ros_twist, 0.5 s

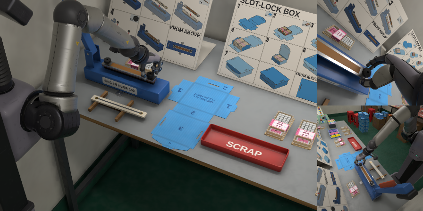R 542 -170 95, 0 0 -100, 96 -26 0, 36, tips 13 15 104, 20 63 105, 5 64 105, -8 34 55. Camera -685 -938 1239, 64 39 -67, 49 -87 -3

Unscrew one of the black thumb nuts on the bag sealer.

twist: {linear: {x: 0.000, y: 0.000, z: 0.000}, angular: {x: 0.00, y: 0.00, z: 0.00}}
gripper: {position: 0.018}
thumb: {thumb_x: 0.001, thumb_y: 0.027, thumb_z: -0.003}
index: {index_x: -0.001, index_y: -0.020, index_z: -0.001}
middle: {middle_x: 0.000, middle_y: -0.018, middle_z: -0.002}
ring: {ring_x: 0.000, ring_y: 0.000, ring_z: -0.002}
